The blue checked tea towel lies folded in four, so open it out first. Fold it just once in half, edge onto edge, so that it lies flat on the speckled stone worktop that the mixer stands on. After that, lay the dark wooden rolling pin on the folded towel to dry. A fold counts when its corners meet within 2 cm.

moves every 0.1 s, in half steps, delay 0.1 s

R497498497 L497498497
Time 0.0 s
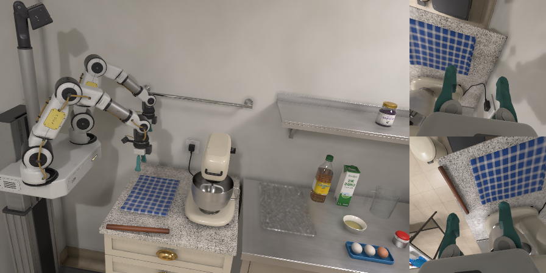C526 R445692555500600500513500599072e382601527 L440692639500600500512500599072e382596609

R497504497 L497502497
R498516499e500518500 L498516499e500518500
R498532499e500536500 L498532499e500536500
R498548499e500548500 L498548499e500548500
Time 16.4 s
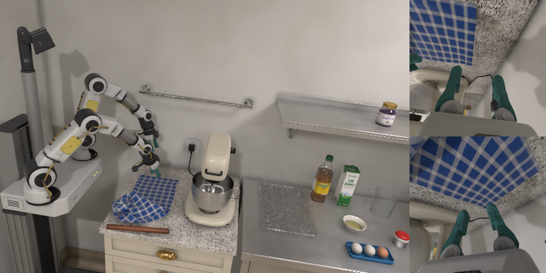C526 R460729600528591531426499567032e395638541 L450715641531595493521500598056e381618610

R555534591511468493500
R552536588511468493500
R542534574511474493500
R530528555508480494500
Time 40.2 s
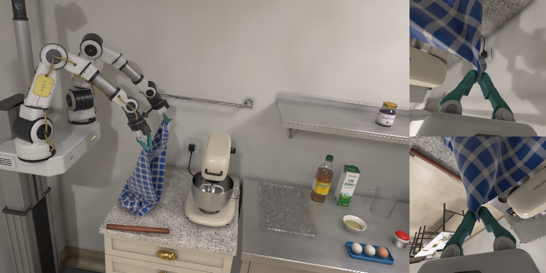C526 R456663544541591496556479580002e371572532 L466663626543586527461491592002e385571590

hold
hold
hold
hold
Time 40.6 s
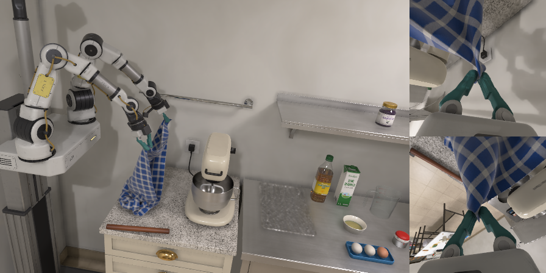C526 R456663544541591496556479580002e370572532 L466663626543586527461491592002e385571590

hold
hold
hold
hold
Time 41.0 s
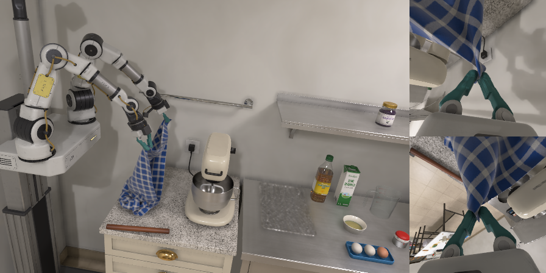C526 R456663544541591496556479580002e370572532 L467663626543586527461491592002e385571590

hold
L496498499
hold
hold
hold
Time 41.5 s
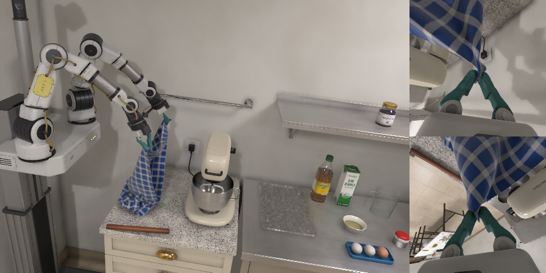C526 R456663544541591496556479580002e370572532 L466663626543586527461491592002e385571590

hold
hold
hold
hold
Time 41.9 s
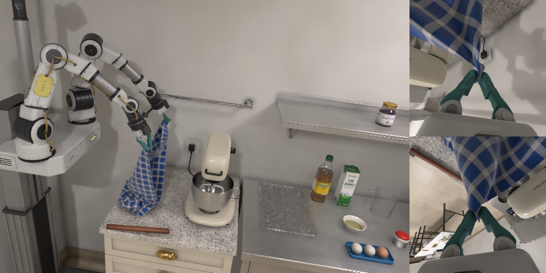C526 R456663544541591496556479580002e370572532 L466663626543586527461491592002e385571590

hold
hold
R498476495498502499500 L498474489
R503450492499502496500 L501450484501500496500
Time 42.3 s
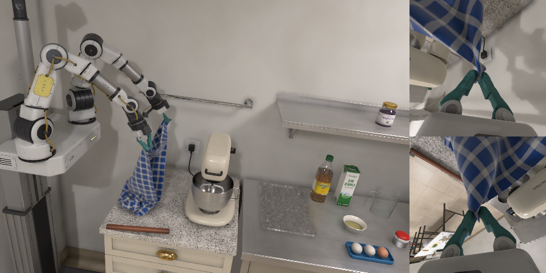C526 R456663544541591496556479580002e370572532 L466663626543586527461491592002e385571590

R517420500499500485500 L515420494501498484500
R533404507501498473500 L531404515502496471500
R551398518502498465500 L551396530502496465500
R562400522502496463500 L563400537502496465500
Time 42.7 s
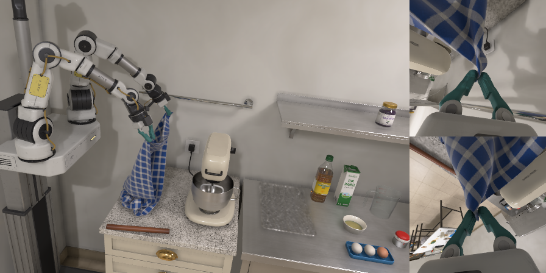C526 R459650544549587496553474580002e366570527 L469650625550582528459494591002e377568595

R573406517500496464500 L574404530502496465500
R580408508499496466500 L582408520501496466500
R588416497500498470500 L590414508500498470500
R594422492499498472500 L595420501499500472500
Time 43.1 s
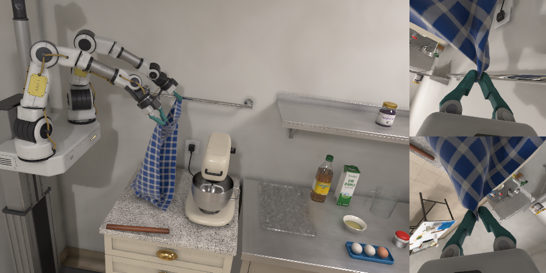C526 R472632547567574497544463582002e366570527 L483632631566569530456503590002e378568596

R596426491498498474500 L596424497498500474500
R592424491498498474500 L593422494498502474500
R579420491498498474500 L579420493496502475500
R564418492498500474500 L562416492496502473500
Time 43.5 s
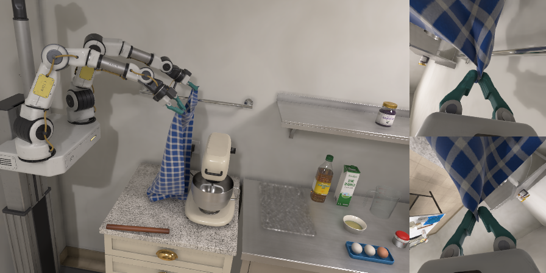C526 R491617546579562497537457582002e374573533 L502617631577557529457512590002e389572592

R542418493498500476500 L541416491498500476500
R528418493499500478500 L527416490497500478500
R515428494500500483500 L515428494498500482500
R508440496498500487500 L508440496498500487500
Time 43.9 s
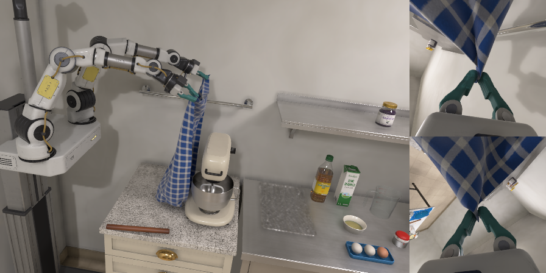C526 R501601545587549497530453583002e378575534 L512601630585546528460520589002e393573593

R503456499499500491500 L503456497501500492500
R501468498498500493500 L501468498500500494500
R499480497 L498480499
hold
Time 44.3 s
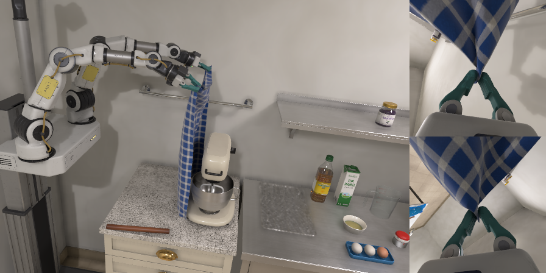C526 R503592544590543496526452584002e378575533 L514592630587540528461523589002e393573593

hold
R498500499
L499498497
hold
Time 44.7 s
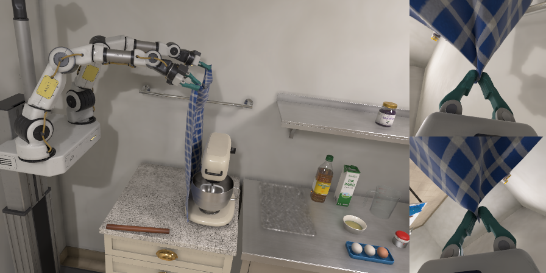C526 R503591544591542496526452584002e378575533 L514591630588539527462524589002e392573594

hold
hold
hold
hold
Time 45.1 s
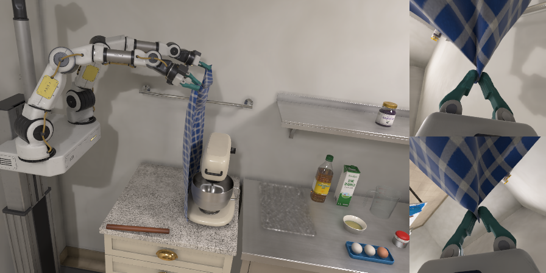C526 R503591544591542496526452584002e378575533 L514591630588539527462524589002e392573593

hold
hold
hold
hold
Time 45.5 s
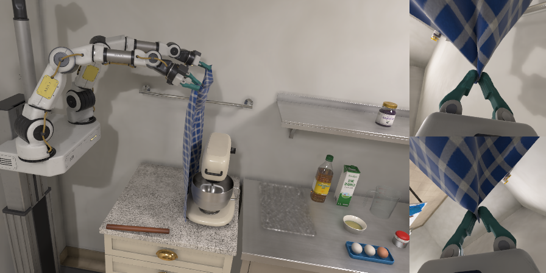C526 R503591544591542496526452584002e378575533 L514591630588539527462524589002e392573593

hold
hold
hold
hold
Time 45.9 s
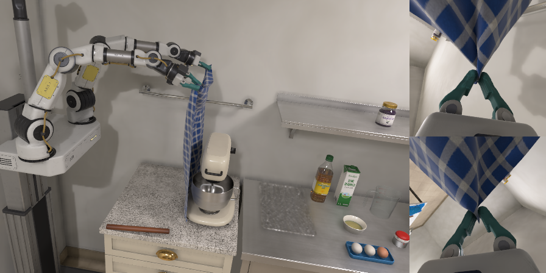C526 R503591544591542496526452584002e378575533 L514591630588539527462524589002e392573593

hold
hold
hold
hold
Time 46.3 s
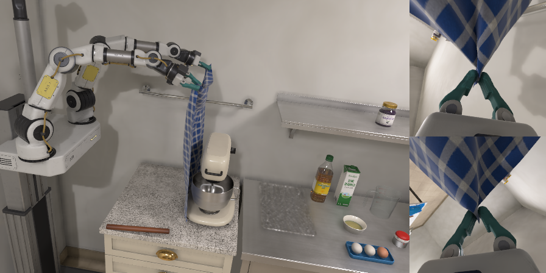C526 R503591544590542496526452584002e378575533 L514591630588539527462524589002e392573593

hold
hold
hold
hold
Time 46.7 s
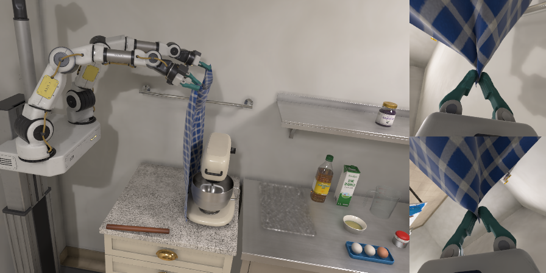C526 R503591544590542496526452584002e378575533 L514591630588539527462524589002e392573593

hold
hold
hold
hold
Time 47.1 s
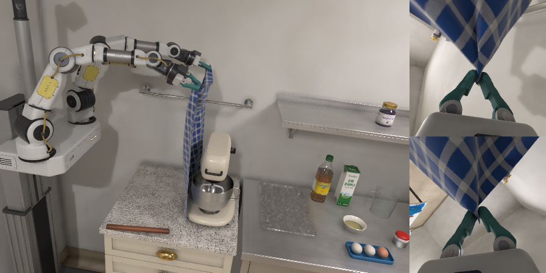C526 R503591544590542496526452584002e378575533 L514591630588539527462524589002e392573593

hold
hold
hold
hold
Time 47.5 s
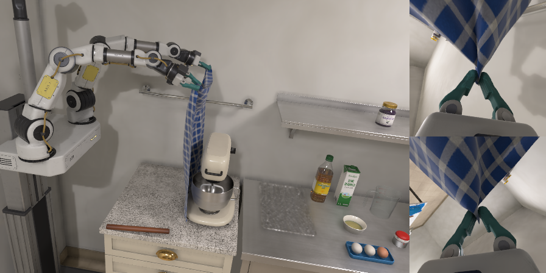C526 R503591544590542496526452584002e378575533 L514591630588539527462524589002e392573593

hold
hold
R496498499
hold
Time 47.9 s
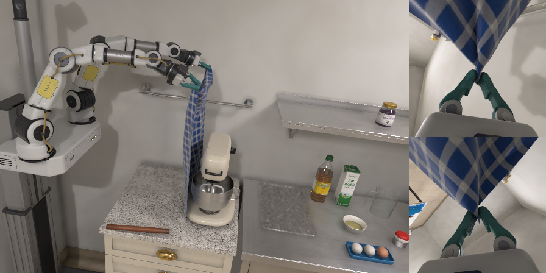C526 R503591544590542496526452584002e378575533 L514591630588539527462524589002e392573593

hold
hold
hold
hold
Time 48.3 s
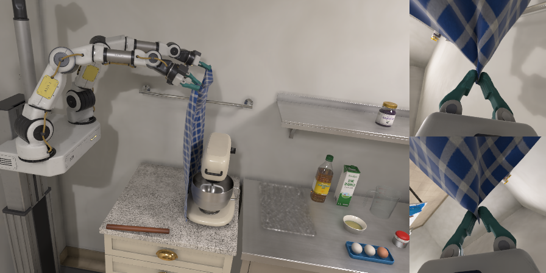C526 R503591544590542496526452584002e378575534 L514591630588539527462524589002e392573593

hold
hold
hold
hold
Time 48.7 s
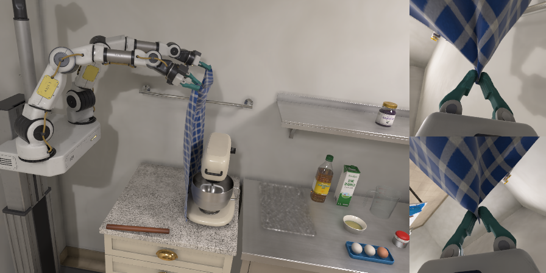C526 R503591545590542496526452584002e378575534 L514591630588539527462524589002e392573593

hold
hold
hold
hold
hold
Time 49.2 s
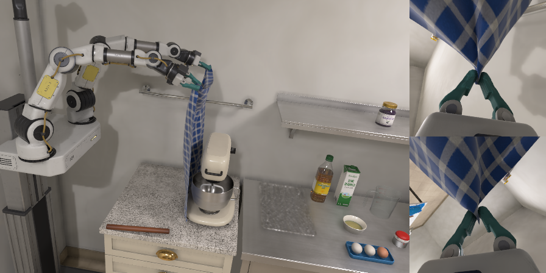C526 R503591544590542496526452584002e378575534 L514591630588539527462524589002e392573593

hold
hold
hold
hold
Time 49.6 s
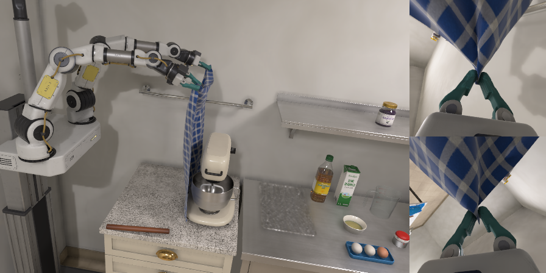C526 R503591544590542496526452584002e378575534 L514591630588539527462524589002e392573593

hold
hold
hold
hold
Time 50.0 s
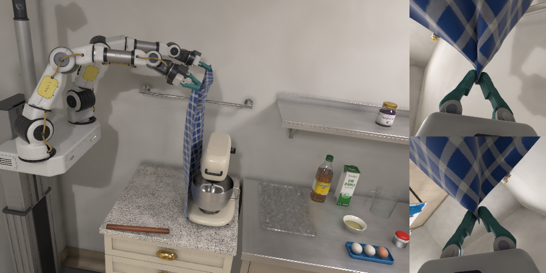C526 R503591545590542496526452584002e378575534 L514591630588539527462524589002e392573593

hold
hold
hold
hold
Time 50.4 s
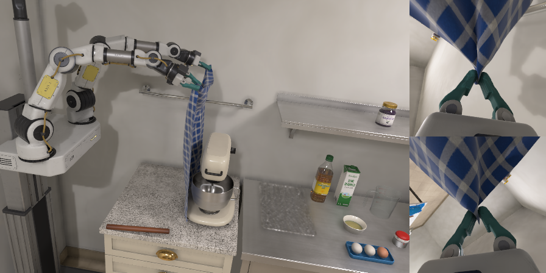C526 R503591544590542496526452584002e378575534 L514591630588539527462524589002e392573593

hold
hold
hold
hold
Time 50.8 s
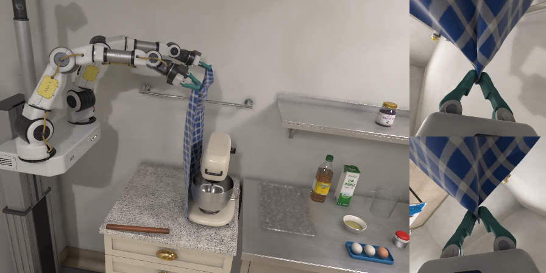C526 R503591545590542496526452584002e378575534 L514591630588539527462524589002e392573593

hold
hold
hold
hold
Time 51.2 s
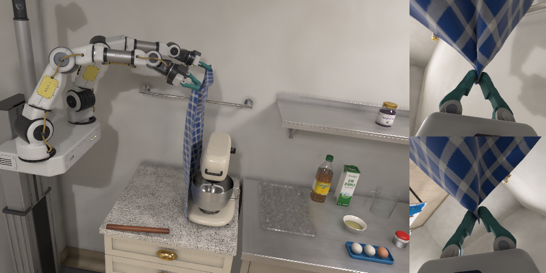C526 R503591544590542496526452584002e378575534 L514591630588539527462524589002e392573593

hold
hold
hold
hold
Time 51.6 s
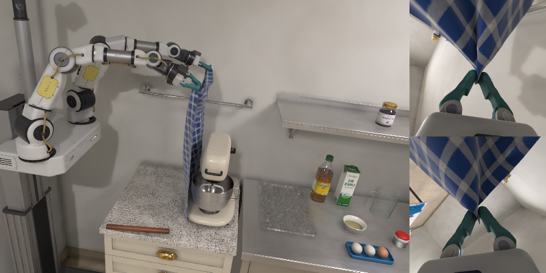C526 R503591544590542496526452584002e378575534 L514591630588539527462524589002e392573593

hold
hold
hold
hold
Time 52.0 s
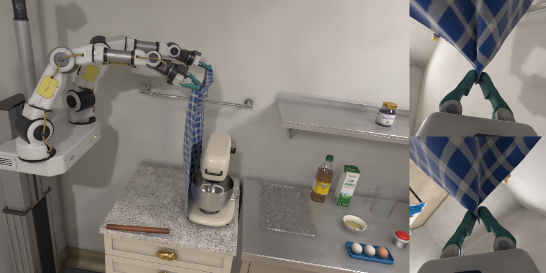C526 R503591544590542496526452584002e378575534 L514591630588539527462524589002e392573593

hold
hold
hold
hold
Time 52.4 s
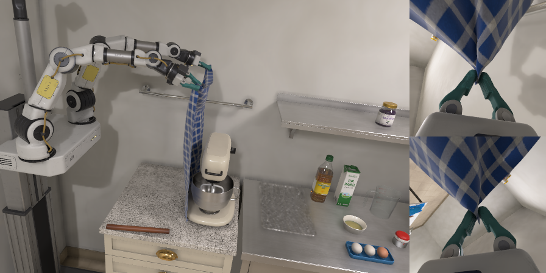C526 R503591544590542496526452584002e378575534 L514591630588539527462524589002e392573593

hold
hold
hold
hold
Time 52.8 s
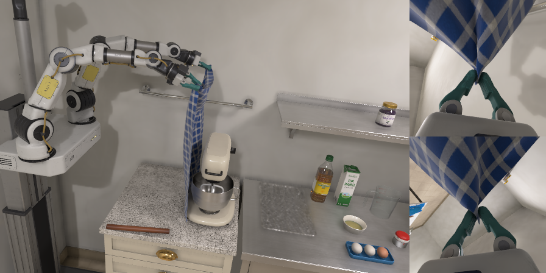C526 R503591544590542496526452584002e378575534 L514591630588539527462524589002e392573593

hold
hold
hold
hold
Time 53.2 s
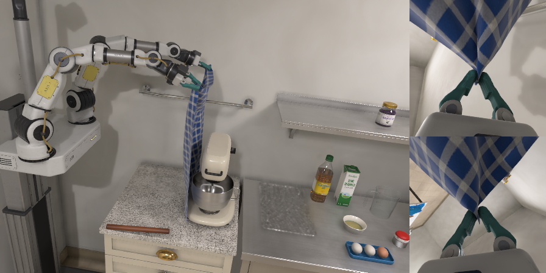C526 R503591544590542496526452584002e378575534 L514591630588539527462524589002e392573593

hold
hold
hold
hold
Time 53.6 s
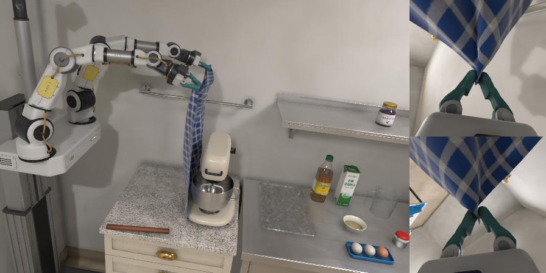C526 R503591544590542496526452584002e378575534 L514591630588539527462524589002e392573593

hold
hold
hold
hold
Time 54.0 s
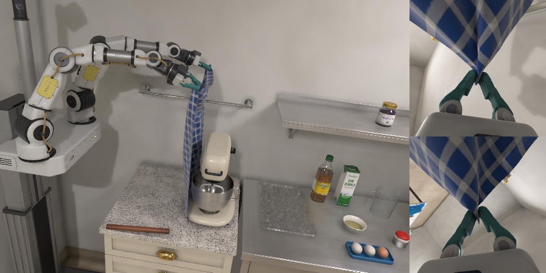C526 R503591544590542496526452584002e378575534 L514591630588539527462524589002e392573593

hold
hold
hold
hold
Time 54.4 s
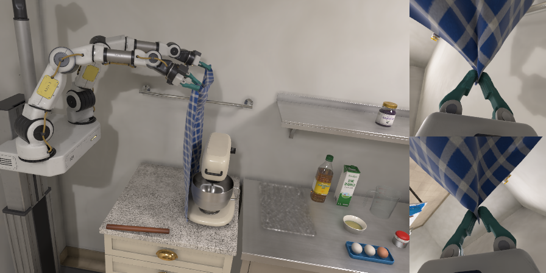C526 R503591545590542496526452584002e378575534 L514591630588539527462524589002e392573593

hold
hold
hold
hold
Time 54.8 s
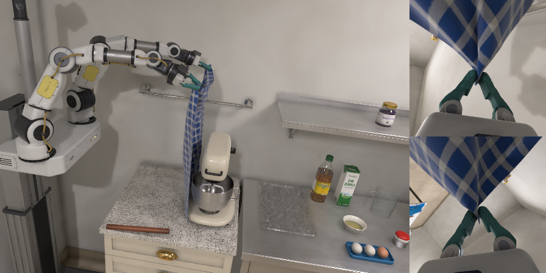C526 R503591545590542496526452584002e378575534 L514591630588539527462524589002e392573593

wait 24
R480512497502500507500 L480512502502500507500
R461528497503500516500 L463526508503500516500
R434538501504500520500 L437536510504500520500
R416540505503500522500 L416540509501500522500
R409546507503500522500 L408546509501500522500
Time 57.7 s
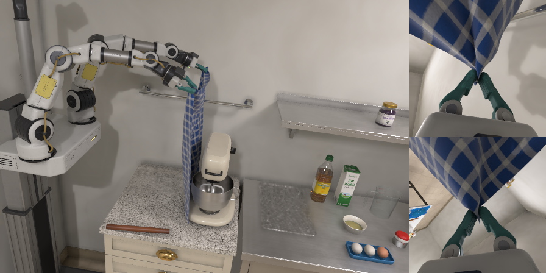C526 R497596545587549497530453583002e374573531 L508596631585546528460519590002e388571594

R409552507502500524500 L410554509502500524500
R415560507502500526500 L416562509504498527500
R420566506503502528500 L421566509503498528500
R423568507503502528500 L423568507503498528500
